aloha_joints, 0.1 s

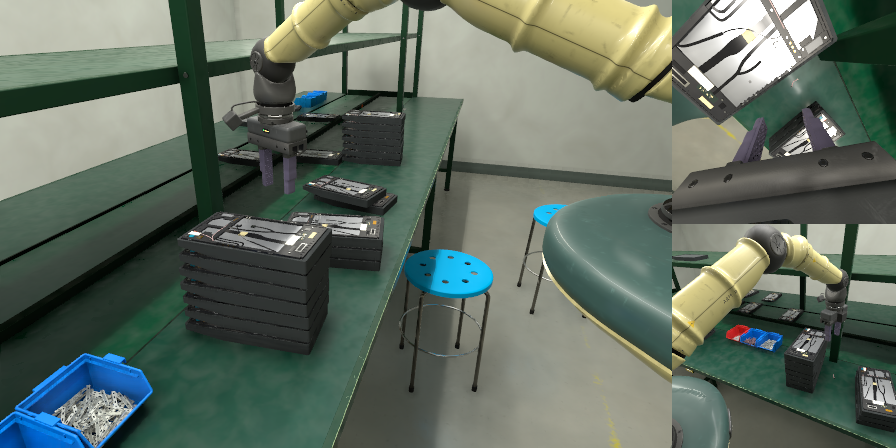R joints -38 60 -18 61 17 58 87, 627 316 1005, 4 0 -100, 92 39 4, 50. Torso joints 779. Camera -134 579 1286, 81 -41 -42, -45 -89 0
[-0.656, 1.056, -0.310, 1.069, 0.291, 1.020, 1.525, 0.46, 0.779]

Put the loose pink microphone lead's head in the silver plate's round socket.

[-0.571, 1.038, -0.272, 1.099, 0.305, 1.029, 1.418, 0.46, 0.779]
